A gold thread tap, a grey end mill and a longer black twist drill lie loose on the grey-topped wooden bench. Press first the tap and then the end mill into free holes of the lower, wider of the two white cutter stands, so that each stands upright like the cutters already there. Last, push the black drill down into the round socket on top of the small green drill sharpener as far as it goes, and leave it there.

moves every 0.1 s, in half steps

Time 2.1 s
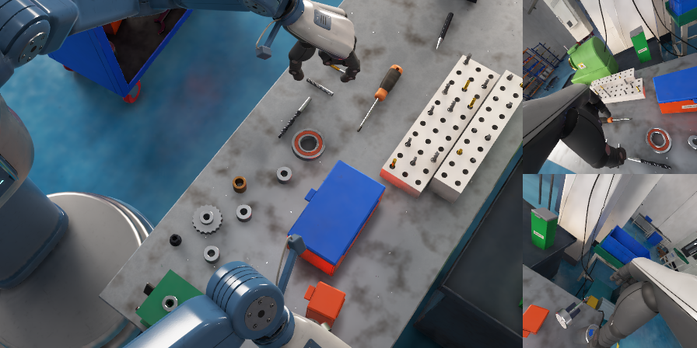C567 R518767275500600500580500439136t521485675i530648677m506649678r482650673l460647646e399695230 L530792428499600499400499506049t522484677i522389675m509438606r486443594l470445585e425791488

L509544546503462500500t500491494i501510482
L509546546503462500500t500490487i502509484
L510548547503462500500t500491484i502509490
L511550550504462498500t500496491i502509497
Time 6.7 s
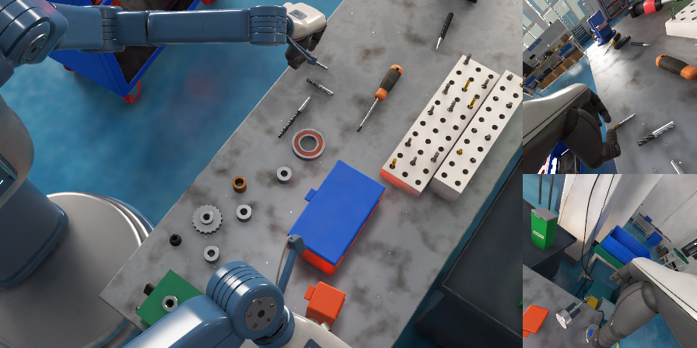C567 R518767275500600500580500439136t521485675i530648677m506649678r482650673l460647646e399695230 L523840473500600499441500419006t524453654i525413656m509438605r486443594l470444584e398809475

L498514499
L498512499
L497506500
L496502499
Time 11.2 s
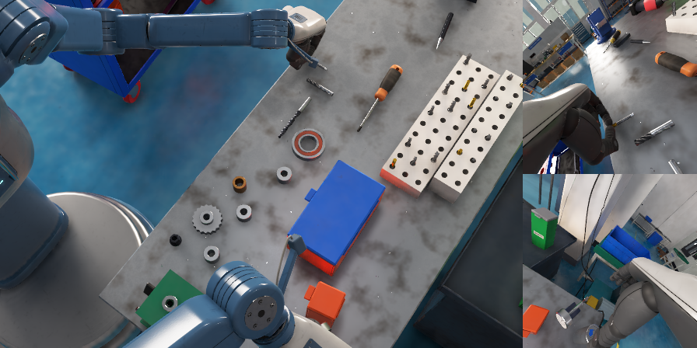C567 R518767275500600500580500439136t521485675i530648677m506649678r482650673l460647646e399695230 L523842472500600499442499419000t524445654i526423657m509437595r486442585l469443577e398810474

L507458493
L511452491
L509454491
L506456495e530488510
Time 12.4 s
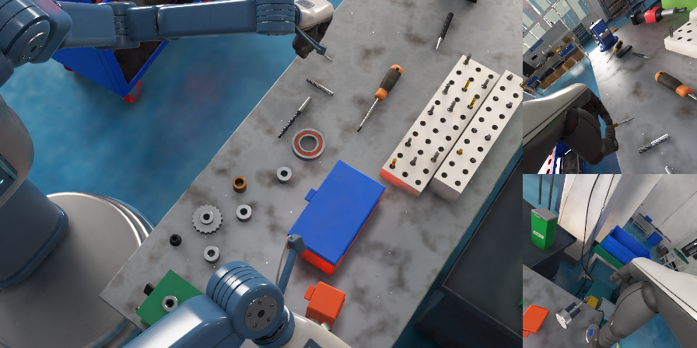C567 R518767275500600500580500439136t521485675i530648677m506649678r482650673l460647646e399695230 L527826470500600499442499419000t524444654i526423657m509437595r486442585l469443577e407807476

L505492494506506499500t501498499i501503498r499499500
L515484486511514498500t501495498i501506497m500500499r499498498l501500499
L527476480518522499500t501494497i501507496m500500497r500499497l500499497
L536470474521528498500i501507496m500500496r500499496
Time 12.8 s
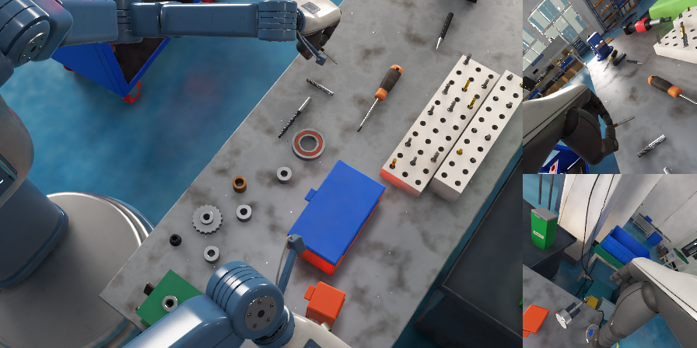C567 R518767275500600500580500439136t521485675i530648677m506649678r482650673l460647646e399695230 L530824468500600507435505425000t524445654i526423657m509437594r486441584l469442576e409805478

L540468472524532498500t501493497m500499496r500499497l500499497e534462535
L540468472522532496500m500499497r499499497l500499498e533460536
L539468474524532495500r499498498
L539468474524532495500
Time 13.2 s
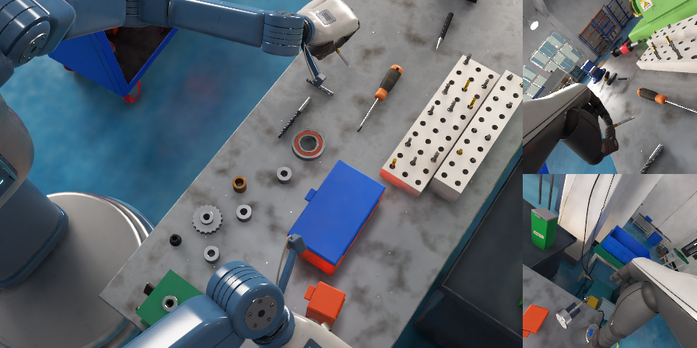C567 R518767275500600500580500439136t521485675i530648677m506649678r482650673l460647646e399695230 L540817463506596526418520446000t524444654i526423657m509436590r485440580l469441573e416797486

L537466473522534496500
L537466473522534496500
L537468473522532496500
L537470473522532496500e530458527
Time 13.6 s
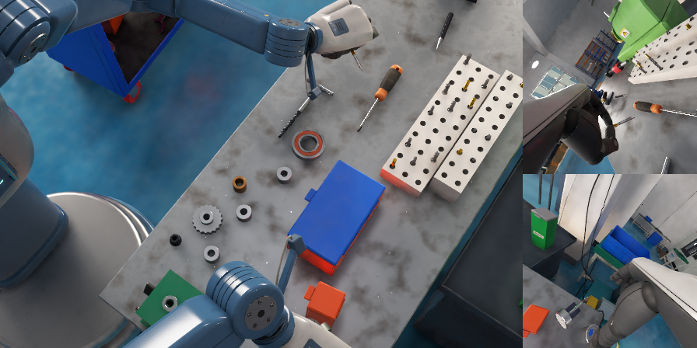C567 R518767275500600500580500439136t521485675i530648677m506649678r482650673l460647646e399695230 L548811458513591539409527467000t524444654i526423657m509436590r485439580l468441573e422789491

L536470474524532495500e527454527
L536472474524534495500
L536478474521534495500
L538486475521534495500
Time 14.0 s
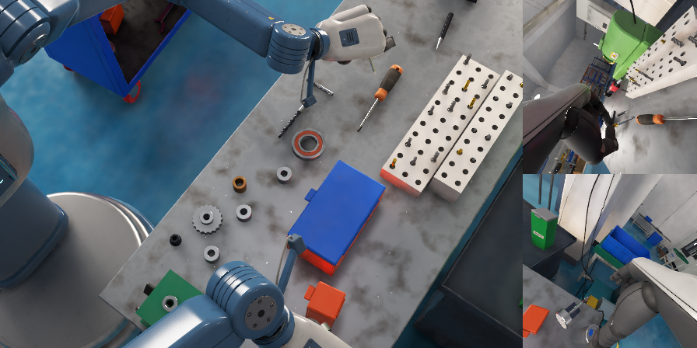C567 R518767275500600500580500439136t521485675i530648677m506649678r482650673l460647646e399695230 L557806452527582550405532498000t524444654i526423657m509436590r485439580l468441573e428779497

L540492475522532496500
L540494475522532496500e530458517
L540494475522534496500e527456517
L540498475522534496500e525456516
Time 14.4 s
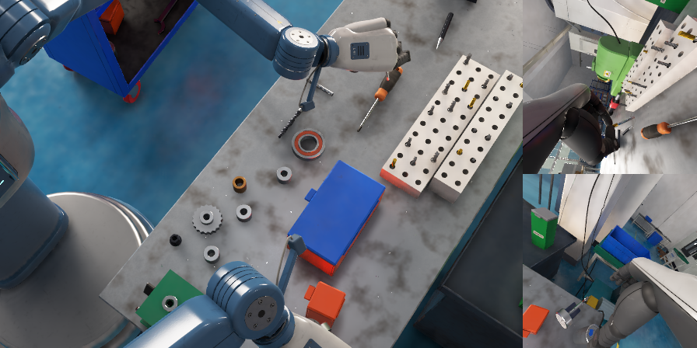C567 R518767275500600500580500439136t521485675i530648677m506649678r482650673l460647646e399695230 L567805448540572557408532525000t524444654i526423657m509436590r485439580l468441573e433771500

L540496475521534495500e526458512
L539498477521534495500e527456510
L538498475522534496500
L538498475522534496500
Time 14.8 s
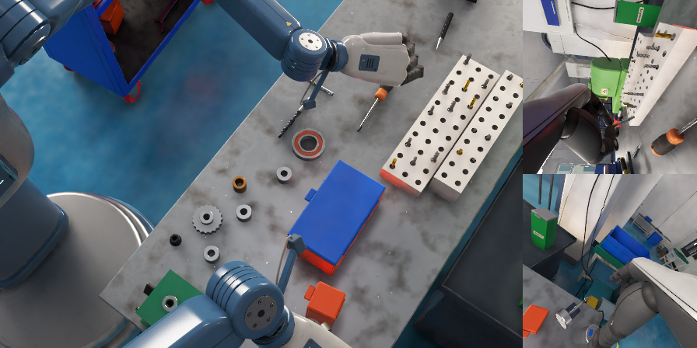C567 R518767275500600500580500439136t521485675i530648677m506649678r482650673l460647646e398695230 L577805442555561557418527550000t524444654i526423657m509436590r485439580l468441573e439761503

L539496477522534496500
L540496479522534496500
L540494479522534496500
L538496478522534496500e536450499
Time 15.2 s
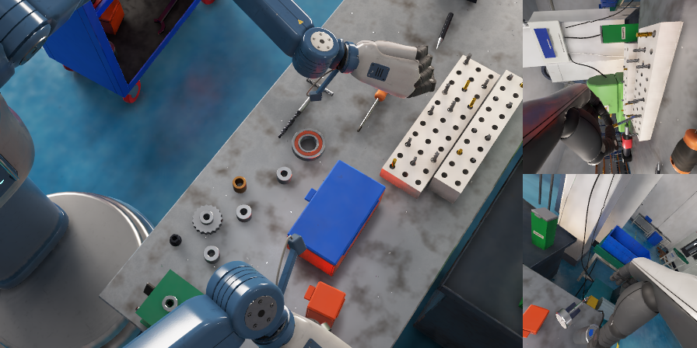C567 R518767275500600500580500439136t521485675i530648677m506649678r482650673l460647646e398695230 L585805438567551554430518569000t524444654i526423657m509436590r485439580l468441573e445752503

L540496479522534496500
L540496479521534498500
L541496481521534498500
L539498481521532498500
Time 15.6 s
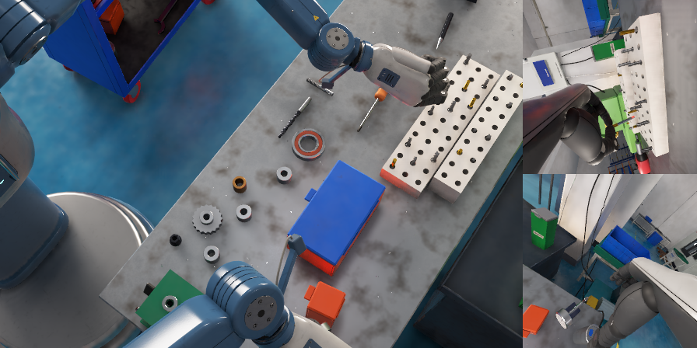C567 R518767275500600500580500439136t521485675i530648677m506649678r482650673l460647646e398695230 L596805432581540544451504587000t524444654i526423657m509436590r485439580l468441573e452742502

L531510485517526497500
L520522490511520498500
L508532496506512499500
L501530498
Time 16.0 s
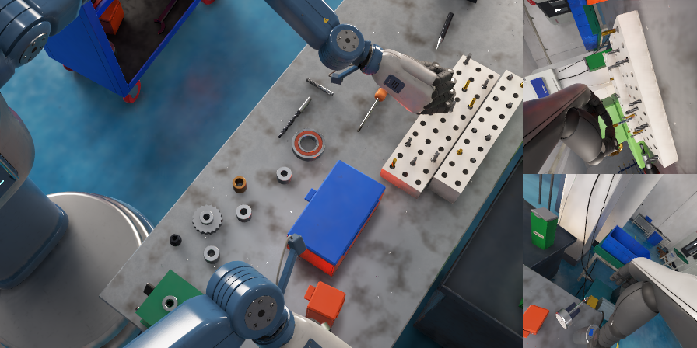C567 R518767275500600500580500439136t521485675i530648677m506649678r482650673l460647646e398695230 L600810430585536537461497592000t524444654i526423657m509436590r485439580l468441573e456742500

L496518499
hold
hold
hold
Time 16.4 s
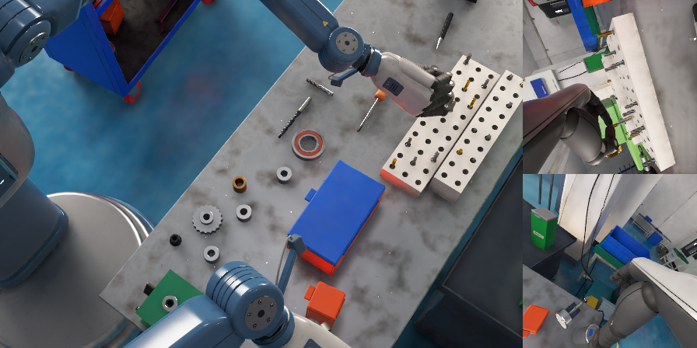C567 R518767275500600500580500439136t521485675i530648677m506649678r482650673l460647646e398695230 L600812430586536537461498592000t524444654i526423657m509436590r485439580l468441573e455745499

hold
L495496504
R497498500 L495494504
hold
L496494502i502508495m500500499
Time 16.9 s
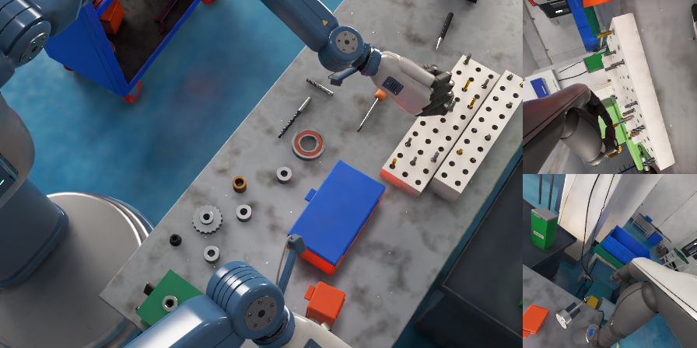C567 R518767275500600500580500439136t521485675i530648677m506649678r482650673l460647646e398695230 L600812430586536537461498592000t524444654i526423657m509436590r485439580l468441573e455745499

hold
hold
L494498501
L494500501503500500500
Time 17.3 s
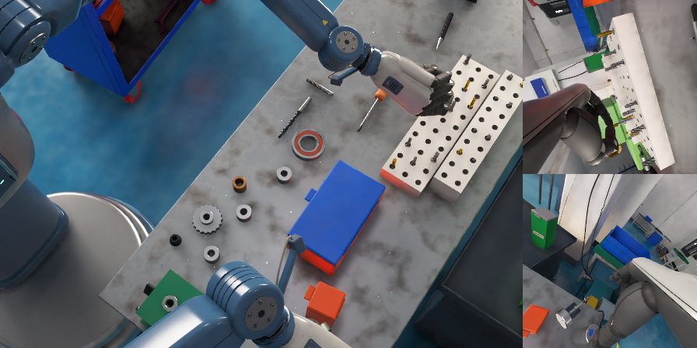C567 R518767275500600500580500439136t521485675i530648677m506649678r482650673l460647646e398695230 L600812430586536537461498592000t525444654i527423656m509436589r485439580l468441573e455745499

L496502502506500499500
L496500502507500497500
L496502502
L494506501
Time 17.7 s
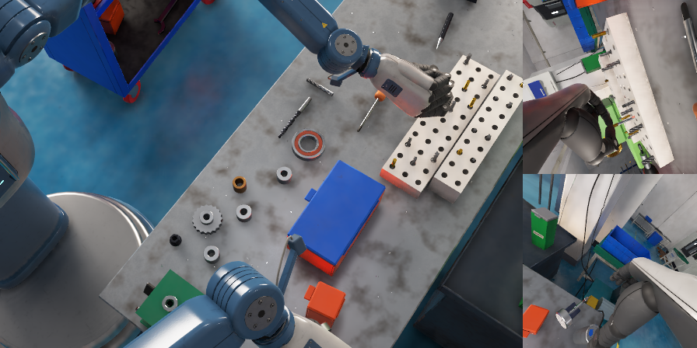C567 R518767275500600500580500439136t521485675i530648677m506649678r482650673l460647646e398695230 L600813431586534538461495592000t525444654i527423656m509436589r485439580l468441573e455746499

L496508502
L496506499
L496504499
L497504500
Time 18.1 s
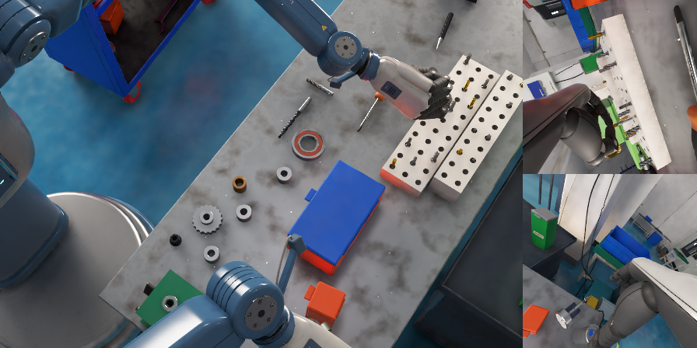C567 R518767275500600500580500439136t521485675i530648677m506649678r482650673l460647646e398695230 L600815431586534538461495592000t525444654i527423656m509436589r485439580l468441573e455748498

L496504502
L496506502
L496506502
L497508500
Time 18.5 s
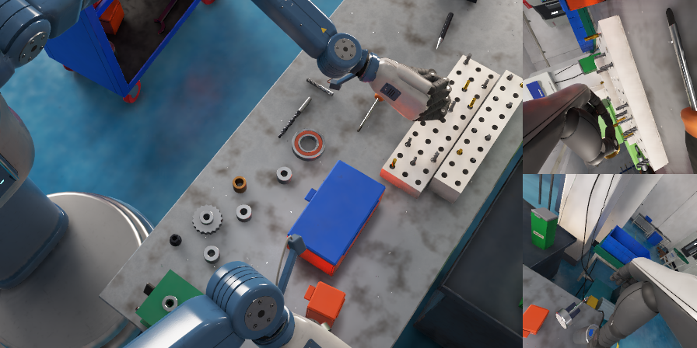C567 R518767275500600500580500439136t521485675i530648677m506649678r482650673l460647646e398695230 L600817431586534538461495592000t525444654i527423656m509436589r485439580l468441573e454750498

L496508499
L496508499
L494508501
L497506500
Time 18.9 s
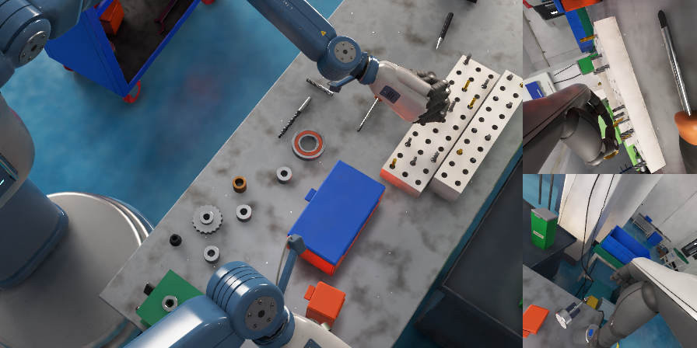C567 R518767275500600500580500439136t521485675i530648677m506649678r482650673l460647646e398695230 L600820431586534538461495592000t525444654i527423656m509436589r485439580l468441573e454753497

L497508500
L497508500
L496508499
L496506499
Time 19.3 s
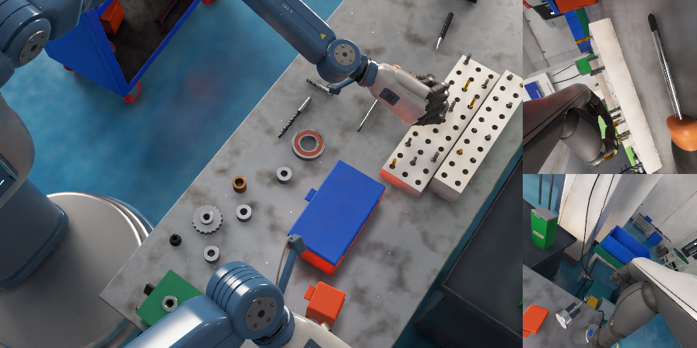C567 R518767275500600500580500439136t521485675i530648677m506649678r482650673l460647646e398695230 L600822431586534538461495592000t525444654i527423656m509436589r485439580l468441573e453756496

L496506502
L496508502
L497508500
L496508499
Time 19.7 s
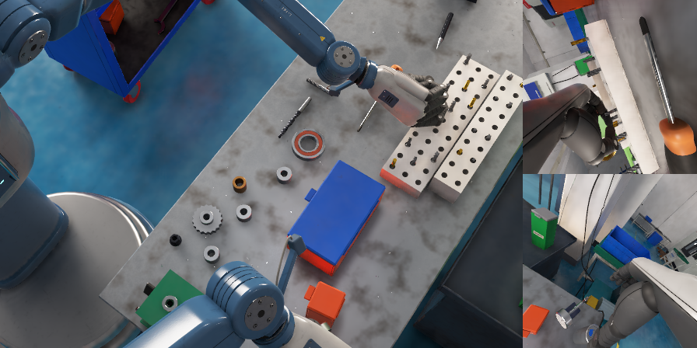C567 R518767275500600500580500439136t521485675i530648677m506649678r482650673l460647646e398695230 L600824431586534538461495592000t525444654i527423656m509436589r485439580l468441573e453758496

L496506499
L494506501
L496504502e506506492
L497496500e505504494
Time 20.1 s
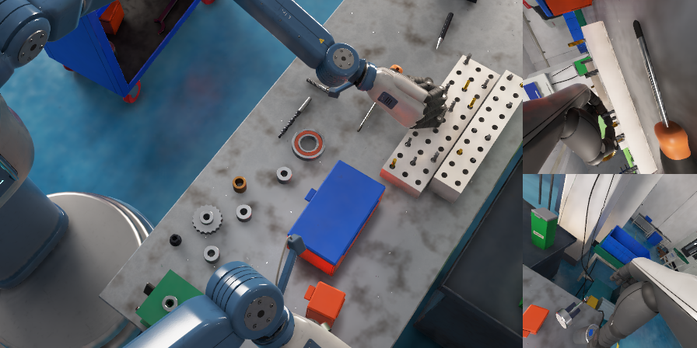C567 R518767275500600500580500439136t521485675i530648677m506649678r482650673l460647646e398695230 L600826430586534538461495592000t524444654i527423656m509436589r485439580l468441573e452759495

hold
L497494500
hold
hold
hold
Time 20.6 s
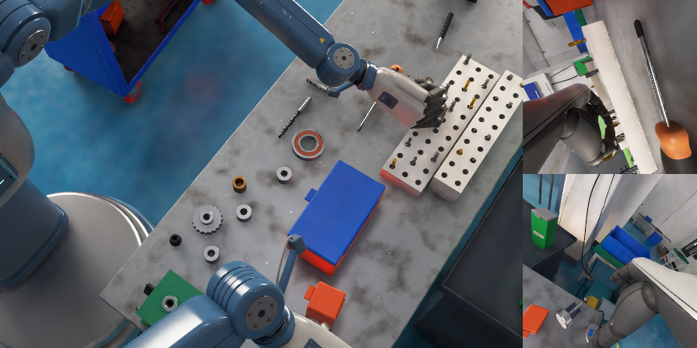C567 R518767275500600500580500439136t521485675i530648677m506649678r482650673l460647646e398695230 L600826430586534538461495592000t524444654i527423656m509436589r485439580l468441573e452759495

Lt501496499i500506497
Lt500499500i500502499
Lt500501500i500499500
hold
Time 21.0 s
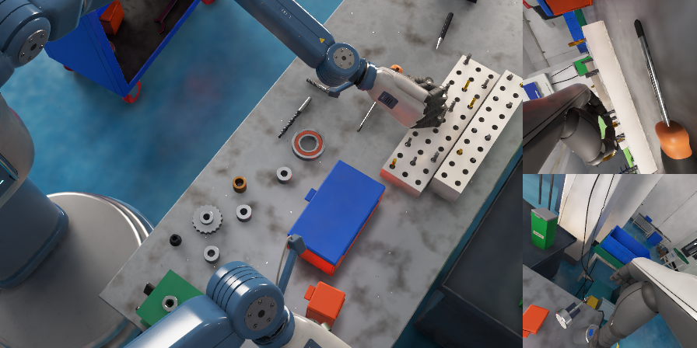C567 R518767275500600500580500439136t521485675i530648677m506649678r482650673l460647646e398695230 L600825430586534538461495592000t524445655i526423657m510436589r485439580l468441573e452759495

Lt500501500i500498500
Lt500502500i500497500m500500502r500501501l500501501
Lt500505500i499494500m500501508r500501502l501503504
Lr500503509l501501504
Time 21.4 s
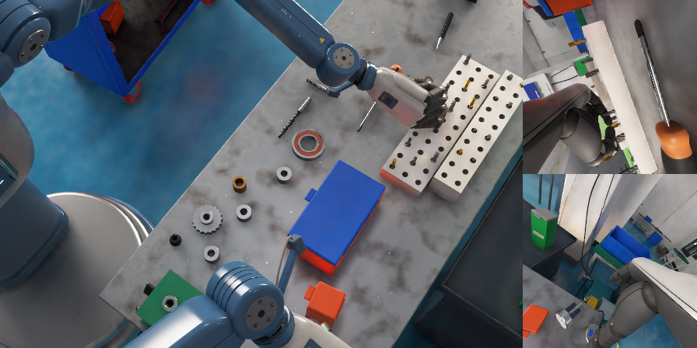C567 R518767275500600500580500439136t521485675i530648677m506649678r482650673l460647646e398695230 L600825430586534538461495592000t524447655i526420656m510437591r485440581l468442574e452759495

Lm499500508r500502506l501502508
Lm499500504l501501506
Lm500500503r500500503l500500504
Lt501500500m500500503l501500502
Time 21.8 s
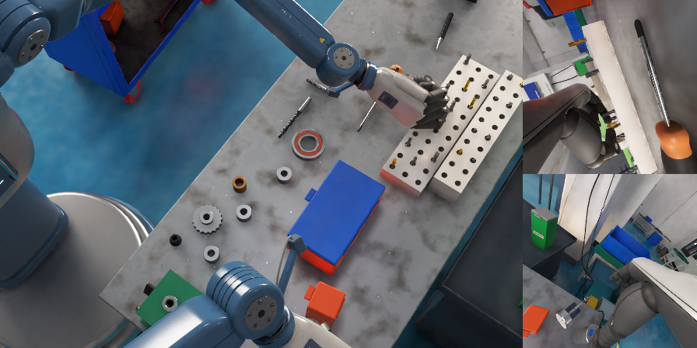C567 R518767275500600500580500439136t521485675i530648677m506649678r482650673l460647646e398695230 L600825430586534538461495592002t524450655i526416657m509438599r485442588l469444581e452759495

Lm500500503r500500503l501500502
Lm500500503r500500503
Lm500500503r500500503l501500502
Lm500500503r500500503l501501502
